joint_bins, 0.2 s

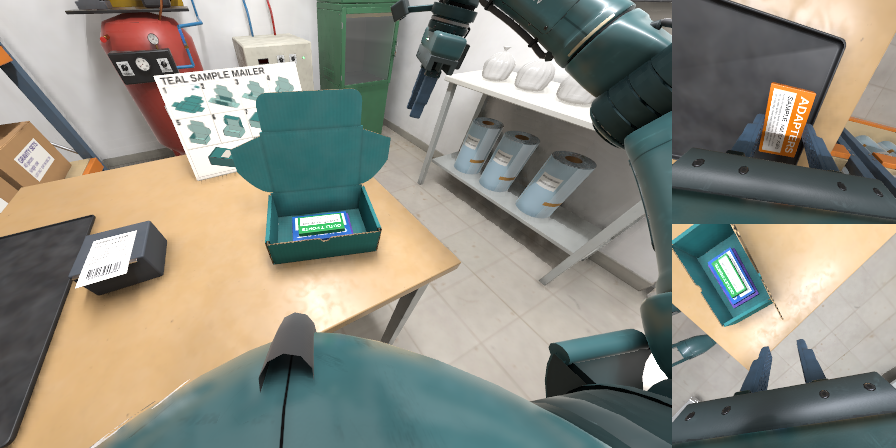R joints 105 34 -80 59 -81 106 -47, 572 -248 266, 4 17 -98, 97 -25 0, 36. L joints 97 127 -102 119 83 -87 -78, 176 546 24, 0 0 -100, -94 -33 0, 53. Torso joints 304. Base. Camera 109 -12 433, 68 -11 -72, -15 -99 0

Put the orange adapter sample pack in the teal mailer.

128 128 128 128 128 128 128 83 126 128 148 137 138 112 135 97 128 128 128 128
